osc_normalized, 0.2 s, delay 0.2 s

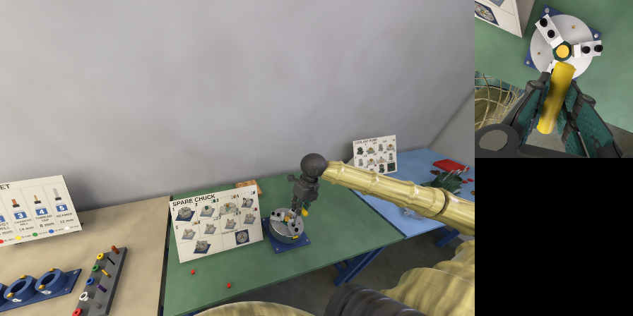R 436 -463 262, -1 1 -100, -2 -100 -1, 20. Base. Camera 131 -36 834, 76 -33 -57, -40 -92 0

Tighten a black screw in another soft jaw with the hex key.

[0.008, 0.003, -0.001, 0.003, 0.013, -0.598, 1.00, 0.000, 0.000, 0.000]
